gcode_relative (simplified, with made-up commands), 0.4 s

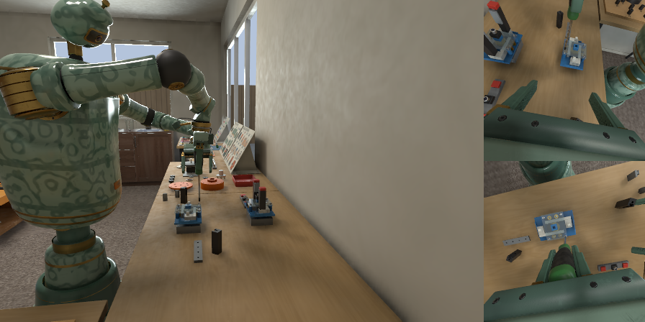R 411 66 998, -9 0 -100, -7 100 1, 29. L 397 241 939, 0 -71 -71, -100 0 0, 100. Base. Camera 455 -958 1216, 11 97 -20, 99 -11 1

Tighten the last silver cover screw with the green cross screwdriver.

T1 G91 G1 X0.1 Y-0.4 Z0.1 A-0.3 B0.0 C50.5 S0.0
